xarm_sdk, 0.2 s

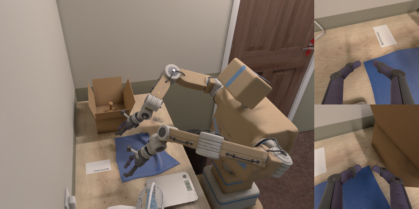R 618 -268 78, 64 -30 -71, -44 -90 0, 27, tips 0 -22 146, 0 22 146. L 617 21 82, 62 -14 -77, -22 -98 0, 28, tips 0 22 146, 0 -22 147. Camera 672 838 1071, -20 -78 -59, -97 23 1
right.set_servo_cartesian([618.2, -268.5, 78.3, -179.6, -44.8, -26.1])
right.set_gripper_position(182)
right.move_thumb(0.0, -22.0, 145.7)
right.move_index(0.0, 21.7, 146.3)
left.set_servo_cartesian([616.7, 21.1, 82.0, -179.9, -39.8, -12.8])
left.set_gripper_position(186)
left.move_thumb(0.0, 22.4, 146.1)
left.move_index(0.0, -21.7, 146.5)

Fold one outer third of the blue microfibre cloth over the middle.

right.set_servo_cartesian([607.4, -268.5, 79.4, -180.2, -43.7, -24.0])
right.set_gripper_position(184)
right.move_thumb(0.0, -22.2, 145.8)
right.move_index(0.0, 22.0, 146.4)
left.set_servo_cartesian([596.4, 25.5, 83.2, -180.9, -37.0, -10.6])
left.set_gripper_position(188)
left.move_thumb(0.0, 22.1, 146.4)
left.move_index(0.0, -22.1, 146.6)
